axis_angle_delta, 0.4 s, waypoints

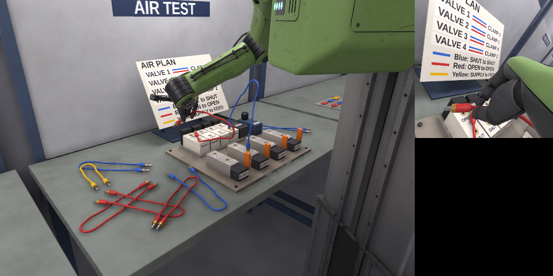R 217 -566 1033, -5 -40 -91, -32 -86 40, 0, tips 19 37 125, 21 56 126, 6 32 90, -10 40 107. Base. Camera 307 394 1361, -16 -91 -39, -98 17 0

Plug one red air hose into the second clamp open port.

position: -2.8 0.4 0.7; rotation: -0.01 0.84 0.54 10.7; thumb: 0.0 0.3 -0.1; index: 0.0 -0.2 -0.1; middle: 0.0 0.1 0.2; ring: 0.0 -0.3 -0.3
base: 0.0 0.0 0.0
